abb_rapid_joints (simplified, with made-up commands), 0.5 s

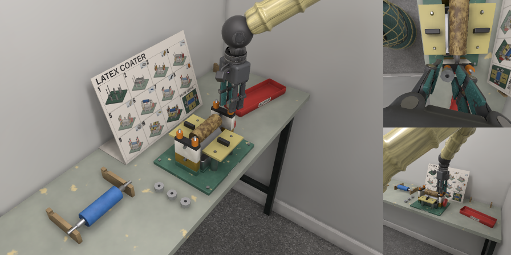R joints 157 46 5 111 -55 -57 -34, 641 -465 177, 0 0 -100, 83 -55 0, 34. Torso joints 604. Base. Camera 432 397 792, 29 -72 -63, -93 -37 0
MoveAbsJ [157.0,45.7,4.7,111.3,-55.4,-56.9,-34.4], v10, fine, tool0;
g_MoveTo 33.6;
Set_torso [603.7];
Set_base [0.0,0.0,0.0];

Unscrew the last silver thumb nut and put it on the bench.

MoveAbsJ [156.9,32.2,-5.4,111.4,-39.2,-46.3,18.6], v150, fine, tool0;
